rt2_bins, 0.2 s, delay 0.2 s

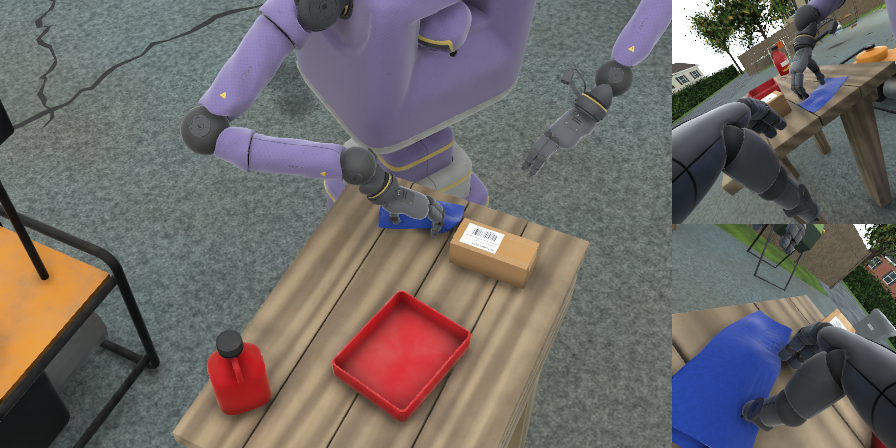R 378 -234 816, 3 3 -100, 67 74 5, 63, tips 31 0 105, 26 79 107, 7 79 107. L 410 54 867, -15 -32 -94, -33 91 -26, 83, tips 17 11 104, 26 -92 107, 7 -92 107. Camera 1289 -881 2112, -58 30 -75, 52 85 -6

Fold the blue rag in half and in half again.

0 133 120 129 128 128 155 62 128 128 128 128 128 128 128 128 128 128 128 128 128 128 128 0 128 128 128 128 128 128 128 128 128
